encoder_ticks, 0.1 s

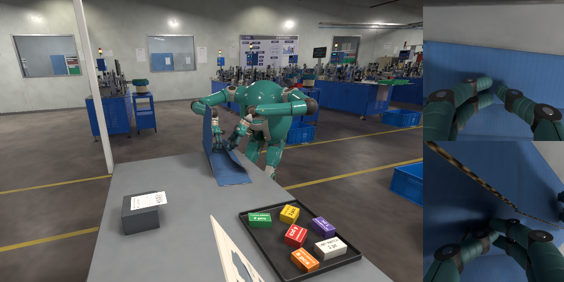R joints 95 47 -64 92 66 -62 -10, 622 -12 819, 39 36 -85, 12 89 44, 0, tips 0 -2 144, 12 3 145, -12 4 145. L joints 101 61 -72 102 74 -57 -62, 610 82 851, 41 -34 -85, 64 77 0, 2, tips 0 11 145, 12 -10 146, -12 -7 145. Torso joints 380. Base. Camera 1604 712 1304, -75 -58 -33, -60 80 -3
3129,2579,1322,3099,2800,1341,1939,0,0,-2,144,12,3,145,-12,4,145,3196,2746,1232,3208,2887,1402,1343,2,0,11,145,12,-10,146,-12,-7,145,380,0,0,2048

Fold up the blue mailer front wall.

3121,2570,1311,3092,2797,1341,1937,0,0,10,138,12,-7,141,-12,-4,142,3196,2733,1229,3191,2886,1404,1338,9,0,11,145,12,-10,147,-12,-20,150,380,0,0,2048
